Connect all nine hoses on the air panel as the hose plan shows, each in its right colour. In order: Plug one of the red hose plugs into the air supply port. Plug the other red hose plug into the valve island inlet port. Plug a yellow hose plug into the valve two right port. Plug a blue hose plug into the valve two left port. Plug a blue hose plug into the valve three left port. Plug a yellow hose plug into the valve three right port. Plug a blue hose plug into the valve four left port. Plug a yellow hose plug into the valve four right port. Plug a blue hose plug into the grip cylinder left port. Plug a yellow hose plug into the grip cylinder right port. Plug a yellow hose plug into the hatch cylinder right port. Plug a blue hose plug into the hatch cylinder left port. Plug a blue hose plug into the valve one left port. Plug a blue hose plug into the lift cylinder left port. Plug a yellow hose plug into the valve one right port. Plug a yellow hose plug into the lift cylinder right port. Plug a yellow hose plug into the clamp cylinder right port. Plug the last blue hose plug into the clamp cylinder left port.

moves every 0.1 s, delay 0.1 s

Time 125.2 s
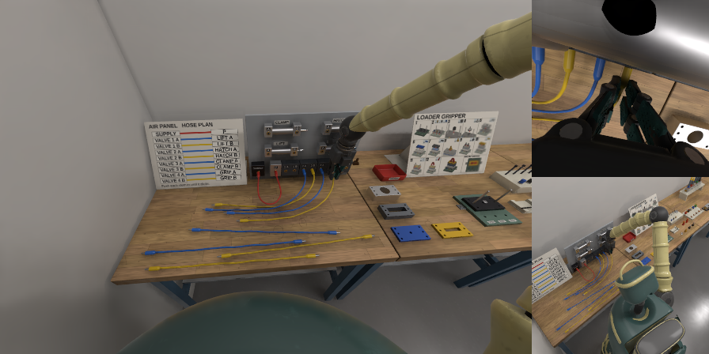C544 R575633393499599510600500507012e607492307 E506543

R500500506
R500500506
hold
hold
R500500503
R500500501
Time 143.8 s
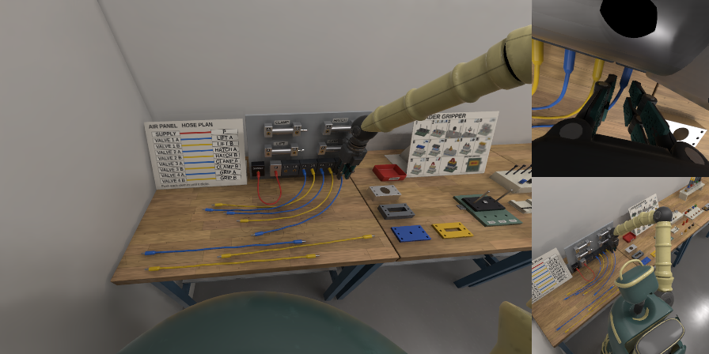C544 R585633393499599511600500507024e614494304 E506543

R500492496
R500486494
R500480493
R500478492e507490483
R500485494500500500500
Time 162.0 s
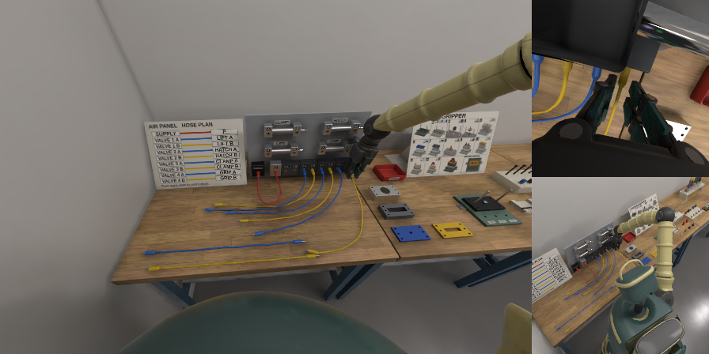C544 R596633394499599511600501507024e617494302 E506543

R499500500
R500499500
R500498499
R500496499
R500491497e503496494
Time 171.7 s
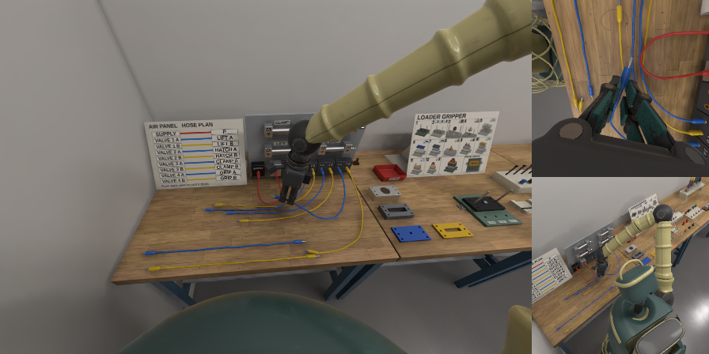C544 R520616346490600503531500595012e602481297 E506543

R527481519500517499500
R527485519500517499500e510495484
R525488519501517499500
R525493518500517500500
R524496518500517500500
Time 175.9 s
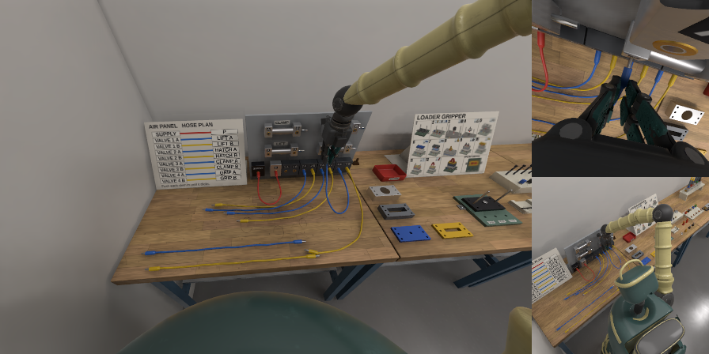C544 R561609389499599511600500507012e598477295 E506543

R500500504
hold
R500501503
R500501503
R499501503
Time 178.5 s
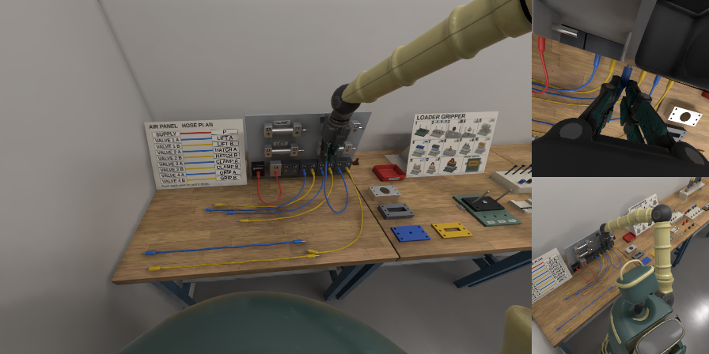C544 R561608391500599510600500507012e597478297 E506543

R500501508
hold
R499502508
hold
hold
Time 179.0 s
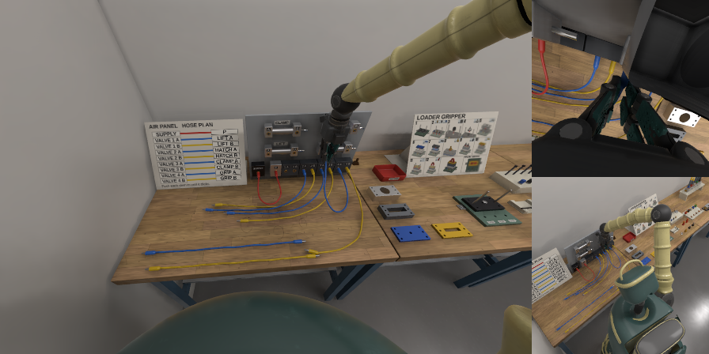C544 R561608392499599510600500508012e597479297 E506543

hold
R500502503
R500502500
R500502498
R500501497
hold
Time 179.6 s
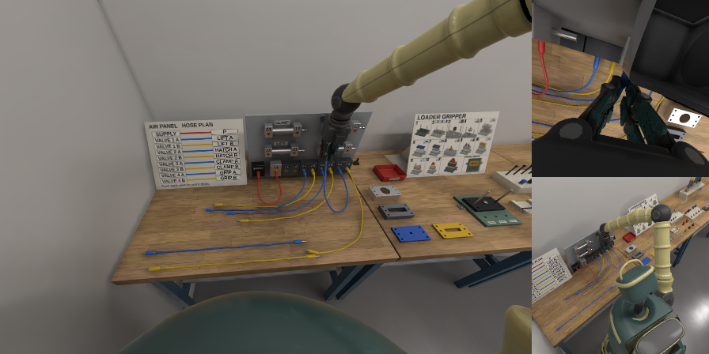C544 R561608392500599511600500507012e597478296 E506543

hold
hold
R499501499499500500515
R499501500499500500512
hold
R500500501
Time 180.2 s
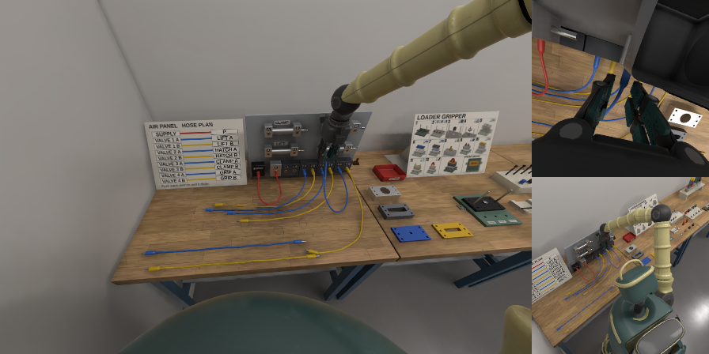C544 R561609392499599511600500507023e597478297 E506543

hold
hold
R500498500
R500496499
R500491497
R500486495
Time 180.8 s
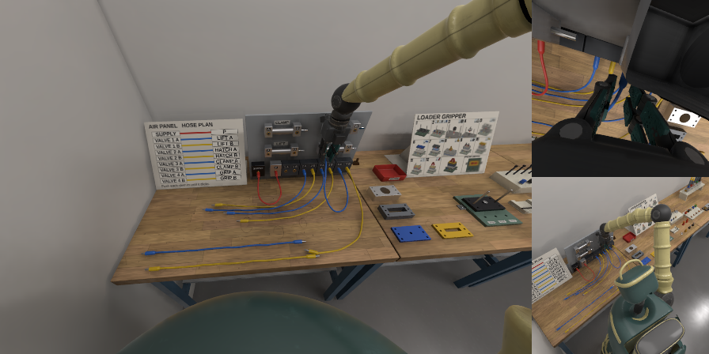C544 R561608392499599511600500507024e597478296 E506543

R500481492
R500479491
R499485495
R499495498
hold
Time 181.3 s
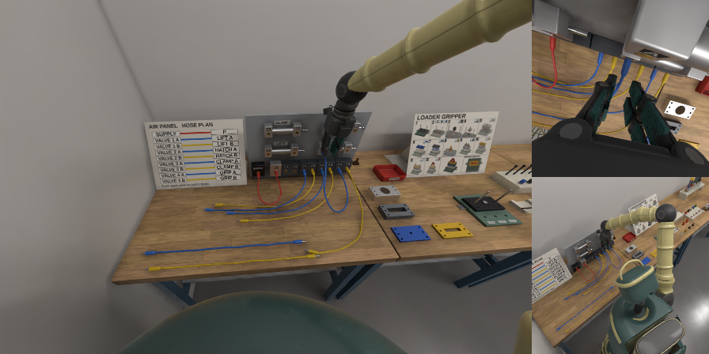C544 R561599389499599511600500507024e598474290 E506543

hold
hold
R500500500
Re503499503
Re503495505
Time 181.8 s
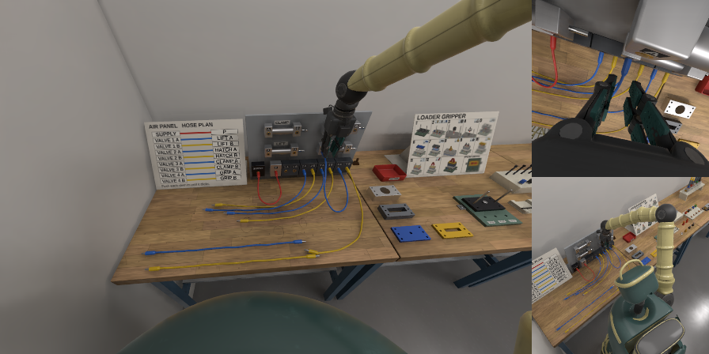C544 R561599388499599511600500507024e598474290 E506543

Re500492506
R499501499e498490507
Re498489508
Re498487510
Re497486510
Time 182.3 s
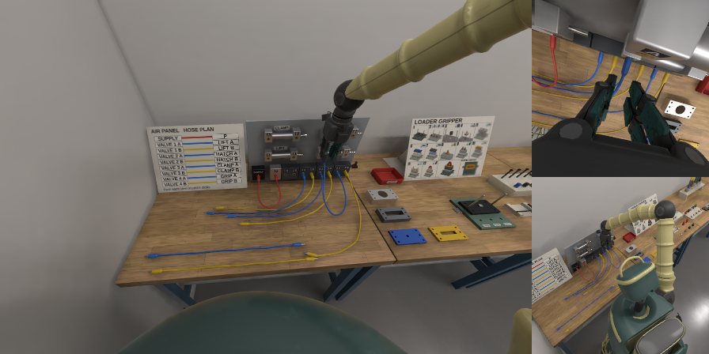C544 R561606388499599511600500507024e598477293 E506543

Re497486511
Re497486511
Re496486511
Re496487511
Re496487511
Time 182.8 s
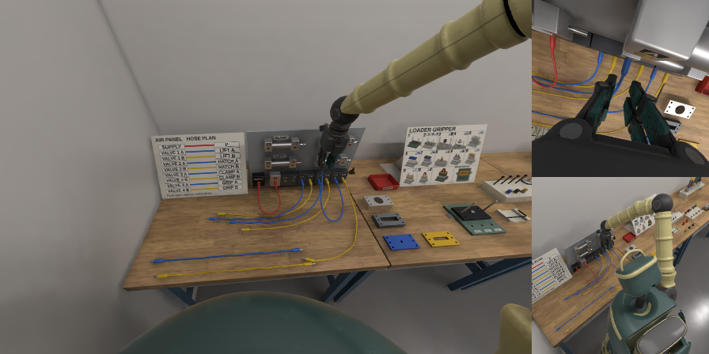C544 R561617388499599511600500507024e597480299 E506543

Re496487510
Re497489509
R500499500e497491508
Re498492506
Re498494505
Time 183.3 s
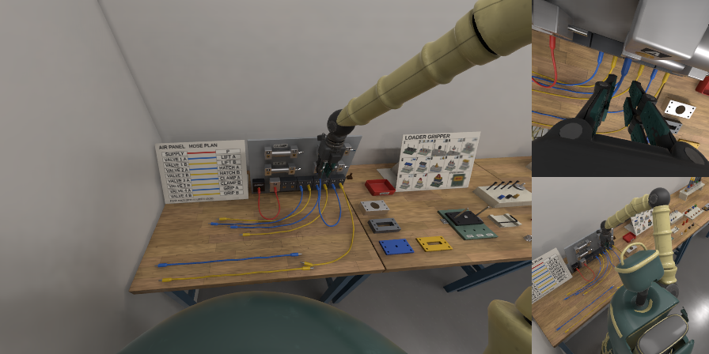C544 R561627388499599511600500507024e595484304 E506543

hold
hold
hold
hold
hold
hold
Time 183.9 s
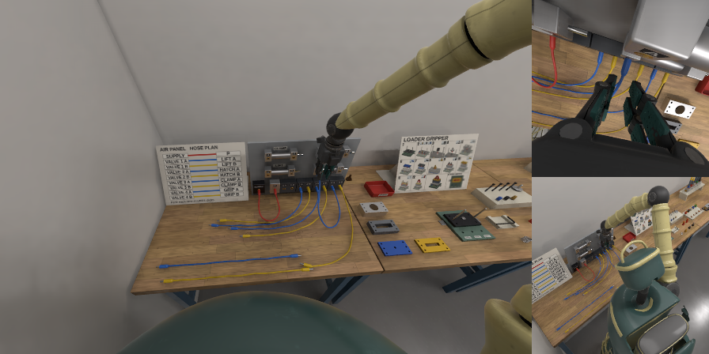C544 R561629388499599511600500507024e594484306 E506543

Re499498502
R499500500e499496504
Re498494506
R500501500e497493508
Re496491509
Re495490511
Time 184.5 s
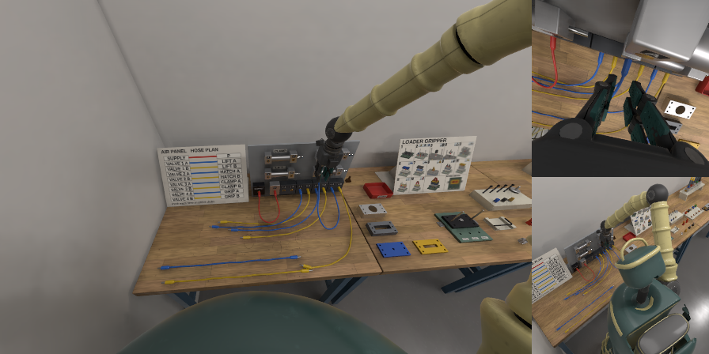C544 R561633388499599511600500507024e594486308 E506543

Re495489512
Re495489511
Re495490511
Re495490510
R499498500e495491508
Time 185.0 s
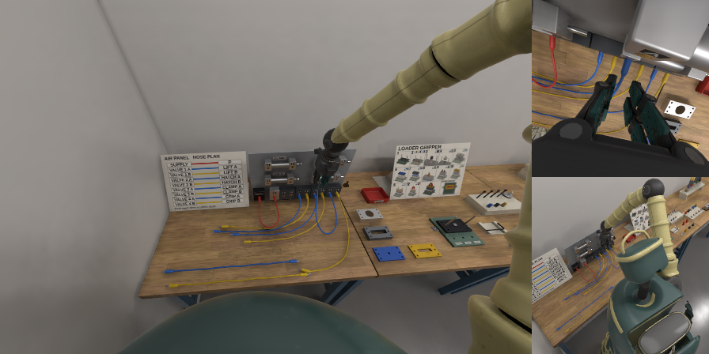C544 R561644388499599511600500507024e591491314 E506543

Re496493507
hold
Re499497502
hold
hold
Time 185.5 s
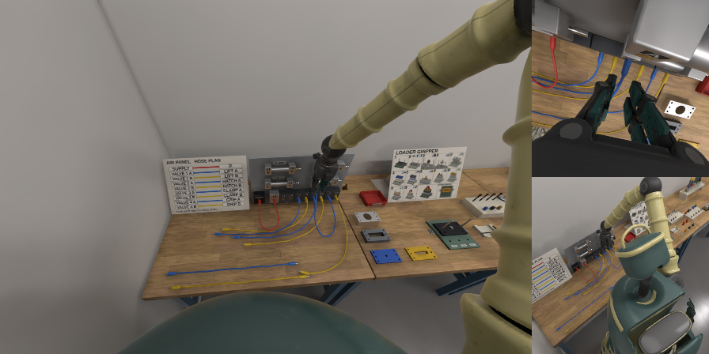C544 R561649388499599511600500507024e589494318 E506543

hold
hold
hold
Re507502499
Re514504499
Re517506499
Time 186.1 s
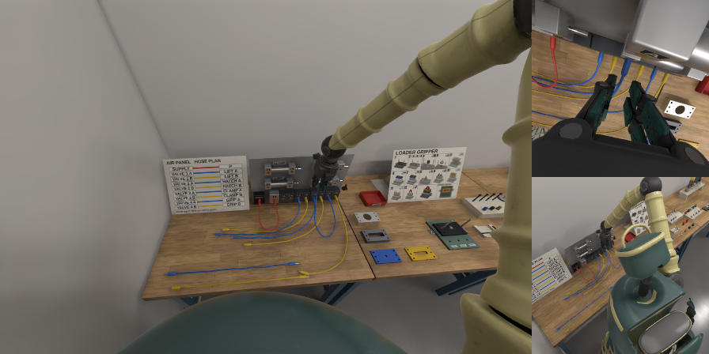C544 R561649388500599511600500507024e591494318 E506543

R500500496500499500500e516504497
R499500489500496500500
R497499482500492500500
R497500475499489500500
R497501471499487500500
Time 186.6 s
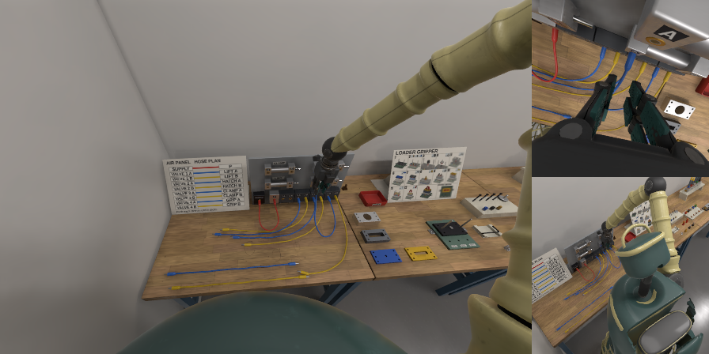C544 R561649385499599511599500512024e596495316 E506543

R497503468499485499500
R496504467499485499500e507495492
R495504468498485500500
R496504470498485500500
R497505470499484499500
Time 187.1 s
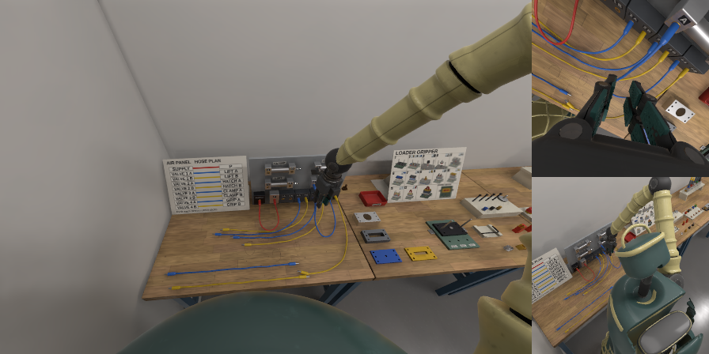C544 R559651367497600508592499540024e601492311 E506543

R496506470499484499500
R496506471498485499500
R497507473498485500500
R498507475499485500500
R497507476499485499500e499501501
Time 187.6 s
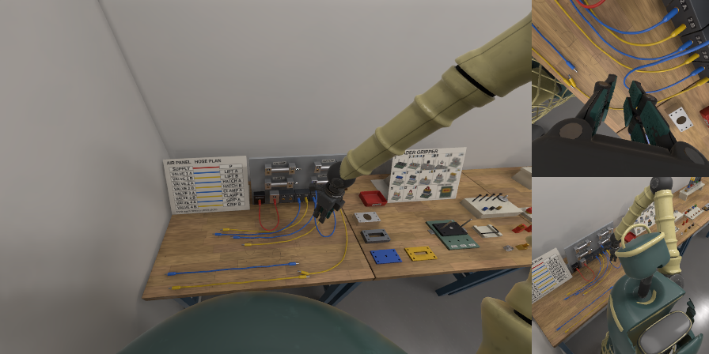C544 R557654351496600505576499565024e600490310 E506543

R496507477499485499500
R497508478499485499500
R498509479499485499500
R497511481499484500500
R497512482499484500500
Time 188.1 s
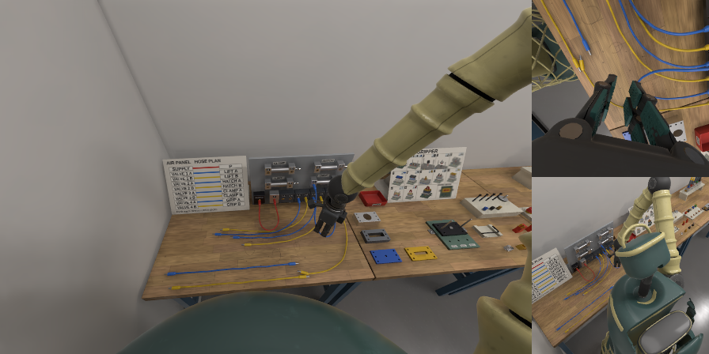C544 R556659339497600503554499584024e596490311 E506543

R497513482500485499500
R497514483500485499500e470502514
R496515484500485499500
R498517483499485500500
R499519483499484500500
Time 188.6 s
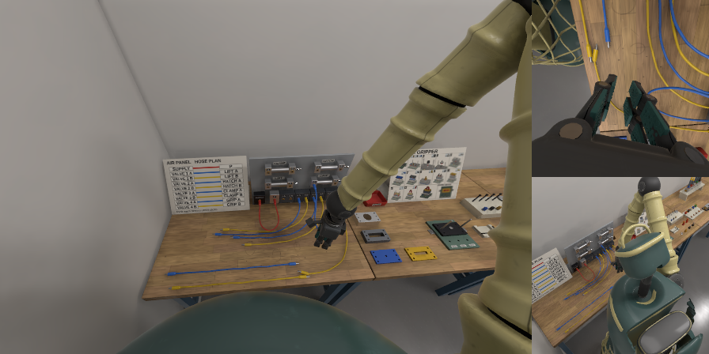C544 R554666330497600501527499596024e585492318 E506543

R499520483500485499500
R498521483500485499500
R497522482500485500500
R497524483500487500500
R498525484500491500500
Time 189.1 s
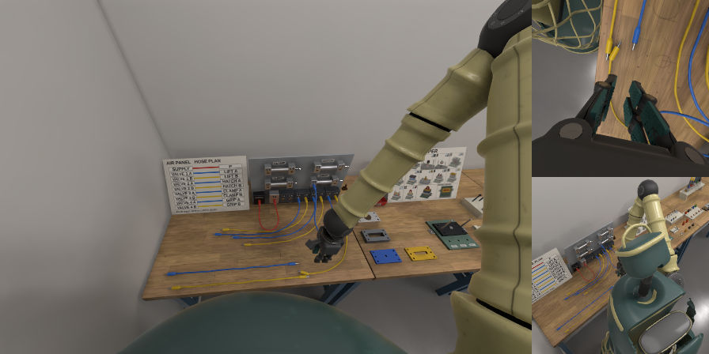C544 R553678320498600500498500600024e595507326 E506543

R499523487500496500500
R499520490
R499514493
hold
hold
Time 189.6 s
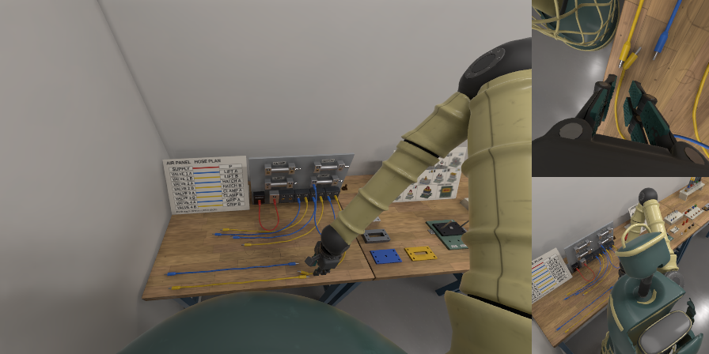C544 R552689314498600499490500599024e605525332 E506543

hold
R500500499
R500501500
R500503500e498503503
R499506500
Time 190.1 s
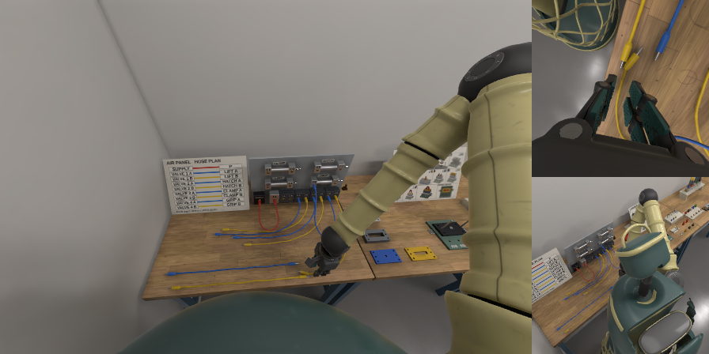C544 R552690314498600499490500600024e606525332 E506543

R499509500
R500511500
R500511500
R499509500
R499506501
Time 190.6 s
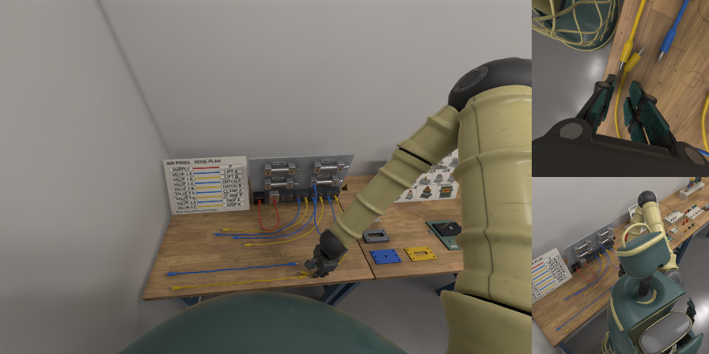C544 R552695314498600499490500600024e607532335 E506543

R500503501
hold
hold
hold
hold
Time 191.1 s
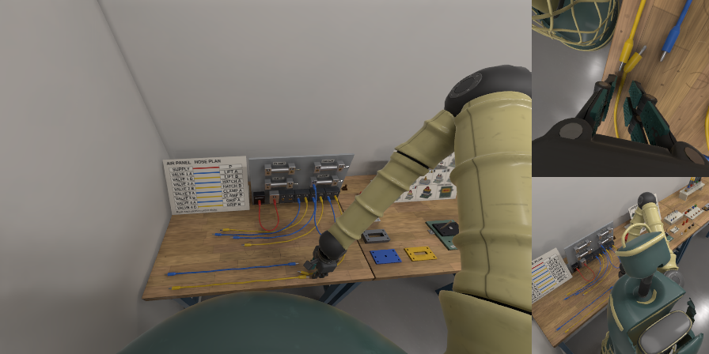C544 R552697314498600499490500600024e607534335 E506543

R499501500
R500503499
R500505499
R500504500
R500503500
R499503500
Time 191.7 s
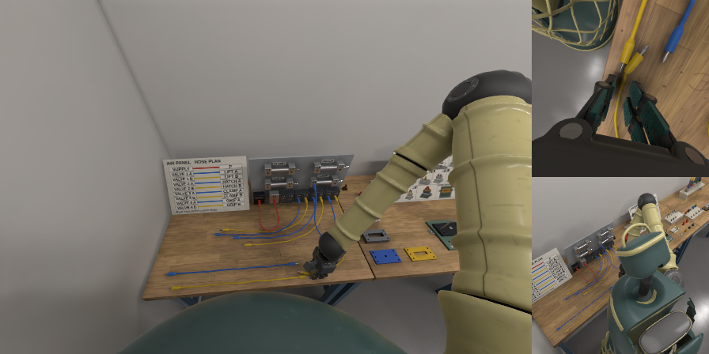C544 R552699314498600499490500600024e608536336 E506543

R499503500
R500503500
hold
hold
hold
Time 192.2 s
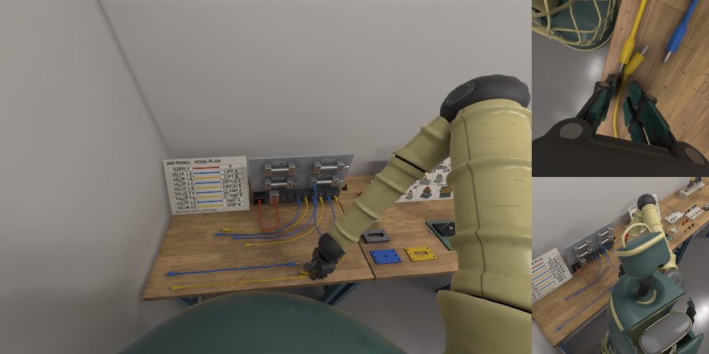C544 R552700314498600499490500600024e609538336 E506543

R499500499500500500490
hold
R500500500
hold
R500500500500500500486
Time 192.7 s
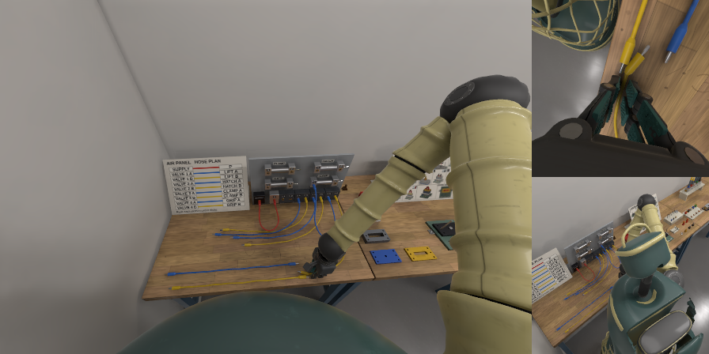C544 R552700314498600499490500600014e609538337 E506543

hold
R500501500
hold
hold
R499501500
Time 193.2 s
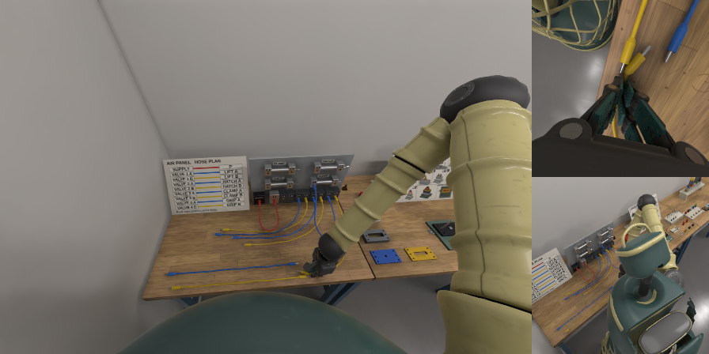C544 R553701314498600499490500600006e609538337 E506543

hold
hold
hold
hold
hold
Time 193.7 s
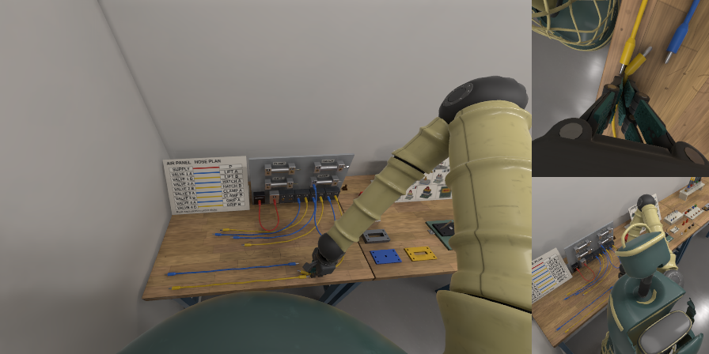C544 R552701314498600499490500599005e609538337 E506543

R500499500
hold
R501496501
R502489503
R501484506500499500500
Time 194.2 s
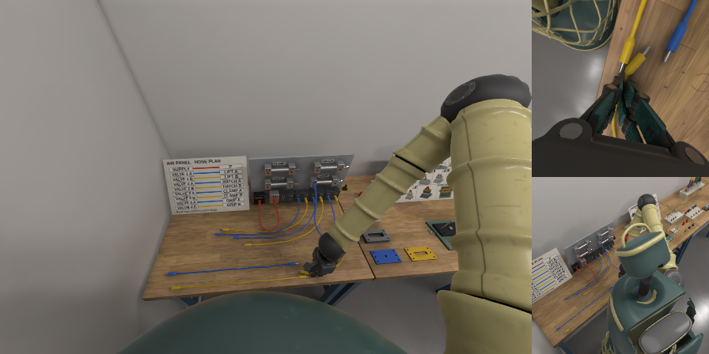C544 R553700314498600499490500599005e609538336 E506543

R498482510
R490484514500498499500
R480486517500498499500e458474504
R472488518500497500500
R468491518500497500500
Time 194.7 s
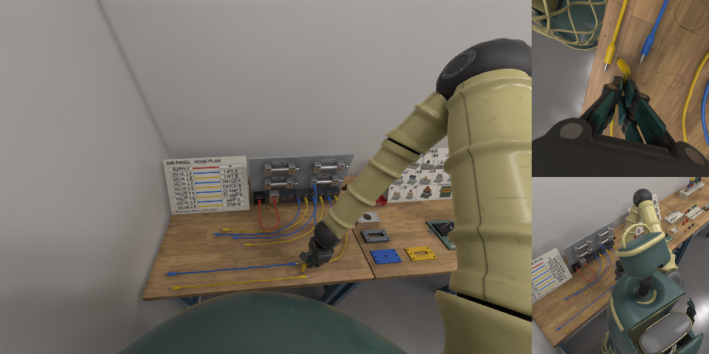C544 R547691321498600499487500599005e597524336 E506543

R466496516500497500500
R465500513500497500500e453496509
R463500512500497500500
R462502510500497500500
R462503509501497500500
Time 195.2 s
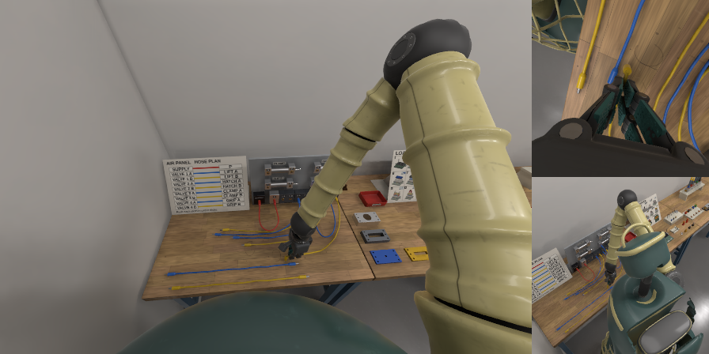C544 R530690328498600499482501598006e570519340 E506543

R467503509501497500500e460502502
R474507508500497501500
R483512507
R493516506500498500500
R503518505500499500500
